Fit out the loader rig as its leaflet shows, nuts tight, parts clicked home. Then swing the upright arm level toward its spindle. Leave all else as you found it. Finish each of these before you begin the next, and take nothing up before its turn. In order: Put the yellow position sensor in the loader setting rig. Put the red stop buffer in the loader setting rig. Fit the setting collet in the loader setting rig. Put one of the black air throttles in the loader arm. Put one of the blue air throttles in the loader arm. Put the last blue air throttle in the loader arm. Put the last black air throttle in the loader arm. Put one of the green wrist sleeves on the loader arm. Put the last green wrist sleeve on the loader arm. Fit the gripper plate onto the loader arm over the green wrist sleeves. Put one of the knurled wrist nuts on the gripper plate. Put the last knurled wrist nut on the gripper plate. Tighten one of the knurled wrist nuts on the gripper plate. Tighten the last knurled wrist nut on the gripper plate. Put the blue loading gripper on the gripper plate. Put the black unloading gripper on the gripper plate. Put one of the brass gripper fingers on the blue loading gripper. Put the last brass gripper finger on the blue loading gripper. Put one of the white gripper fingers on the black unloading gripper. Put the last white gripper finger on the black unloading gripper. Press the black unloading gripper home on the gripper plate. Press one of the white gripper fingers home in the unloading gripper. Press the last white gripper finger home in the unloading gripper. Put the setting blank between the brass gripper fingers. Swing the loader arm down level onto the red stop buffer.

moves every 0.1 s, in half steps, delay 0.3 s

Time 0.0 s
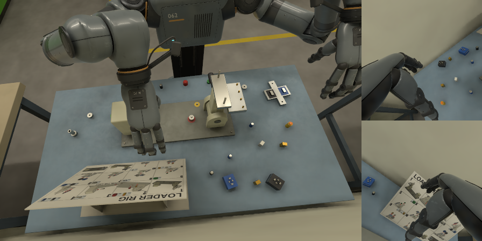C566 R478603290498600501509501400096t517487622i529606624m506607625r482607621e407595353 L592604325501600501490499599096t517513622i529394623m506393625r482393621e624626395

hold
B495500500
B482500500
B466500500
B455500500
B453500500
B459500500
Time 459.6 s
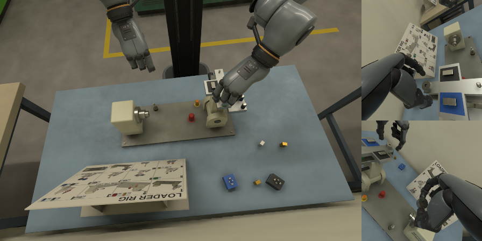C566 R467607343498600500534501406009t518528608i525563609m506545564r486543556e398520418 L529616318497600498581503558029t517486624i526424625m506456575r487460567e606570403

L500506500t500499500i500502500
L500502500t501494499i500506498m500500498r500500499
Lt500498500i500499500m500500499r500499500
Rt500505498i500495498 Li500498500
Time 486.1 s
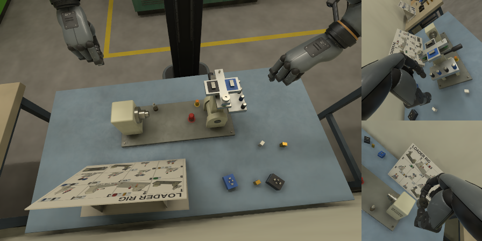C566 R431600345498600500517501401009t517528608i525562609m506545564r486543556e373554439 L569609329501600499593499536021t517480623i526427625m506457575r487460566e619565419

R523508488499500502500e502534469
R530508487499496502500e503540463
R541508489500494500500e506544457
R553510489500492500500e511548449
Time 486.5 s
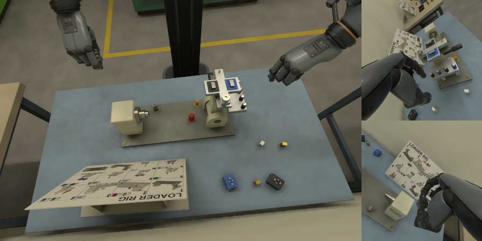C566 R433602343498600500514501401009t517528608i525562609m506545564r486543556e373561434 L569609329501600499593499536021t517480623i526427625m506457575r487460566e619566419

R564510489500488500500
R573506489498484499500
R583504492498482499500
R589502498500482500500
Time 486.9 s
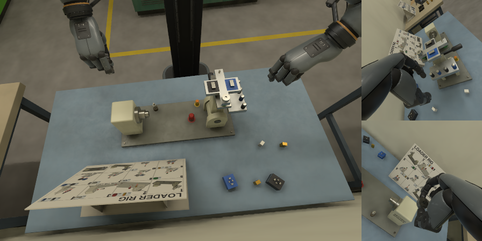C566 R443604340498600501519501402009t517528608i525562609m506545564r486543556e376571423 L569609329501600499593499536021t517480623i526427625m506457575r487460566e619567419

R591500502500480500500e537518436
R589498505500478500500
R586496511499478497500e534504448
R580498514499480497500e531500454
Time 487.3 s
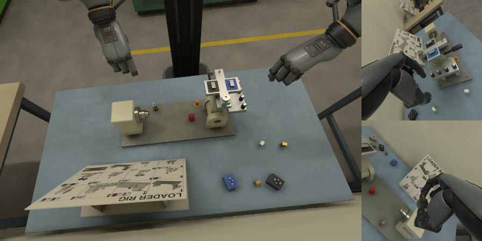C566 R461605339497600500532501405009t517528608i525562609m506545564r486543556e383577408 L569608329501600499593499536021t517480623i526427625m506457575r487460566e619566419

R572496516498480499500
R563496515500482500500e530494464
R554496515501484498500
R541496512501488498500e519492479
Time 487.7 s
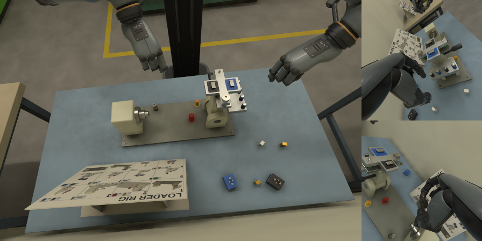C566 R477605341498600500545501411009t517528608i525562609m506545564r486543556e389578400 L569609328501600499593499536021t517480623i526427625m506457575r487460566e619566419

R529500510500492500500
R517498507498494499500t502505498
R507500504
hold
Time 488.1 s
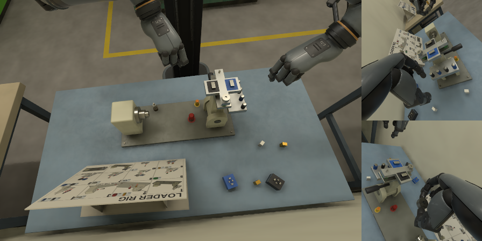C566 R490604344497600500556501417009t517528608i525562609m506545564r486543556e395577392 L569609328501600499593499536021t517480623i526427625m506457575r487460566e619565419

hold
R509502501500498500500
R521504500502496501500
R541508501502492501500
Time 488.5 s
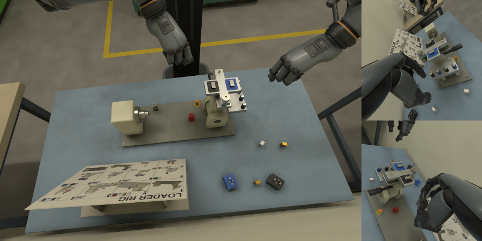C566 R491604344498600499558500418009t518528608i525563609m506545564r486543556e396577392 L569609329501600499593499536021t517480623i526427625m506457575r487460566e619565419

R559512502500488500500
R568516502501486498500
R572518503501484498500
R569518501500486500500
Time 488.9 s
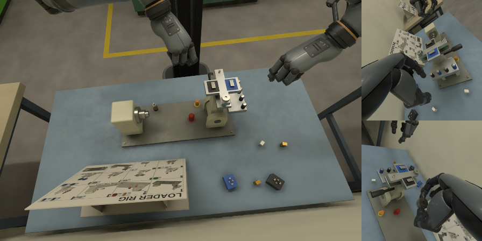C566 R498606344497600500561501421009t518528608i525563609m506545564r486543556e402579387 L569608328501600499593499536021t517480623i526427625m506457575r487460566e619565419

R564518500498490499500
R557522501
R548524500498498499500
R538522499
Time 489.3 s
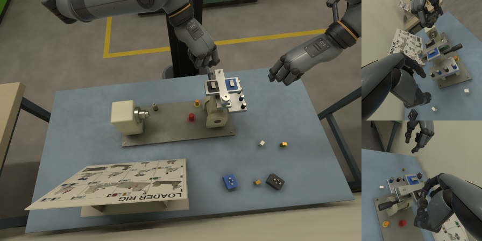C566 R511609345497600500569502427009t518528608i525563609m506545564r486543556e411581382 L569609328501600499593499536021t517480623i526427625m506457575r487460566e619565419

R529520498
R517518498
R509514501
R503510502
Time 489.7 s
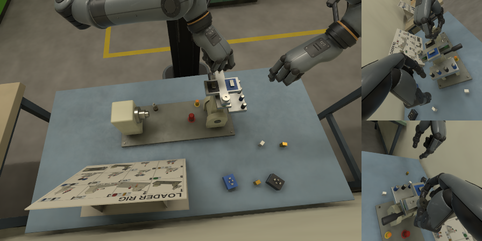C566 R523615344498600500570501429009t518528608i525563609m506545564r486543556e421583378 L569609328501600499593499536021t517480623i526427625m506457575r487460566e619565419

R501506503
hold
R500500500
hold
